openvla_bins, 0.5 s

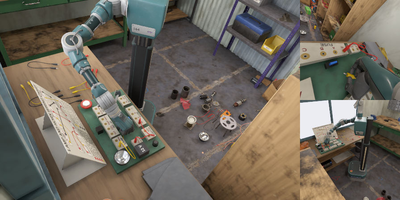R -135 166 1170, -16 70 69, 93 34 -13, 0, tips 18 35 105, 18 57 107, 6 43 67, -10 40 60, -21 40 54. Base. Camera 1791, 14 -66 -74

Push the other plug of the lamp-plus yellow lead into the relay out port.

129 125 125 128 128 128 1 128 130 127 128 127 128 128 129 126 128 129 127 128 129 126 128 128 128
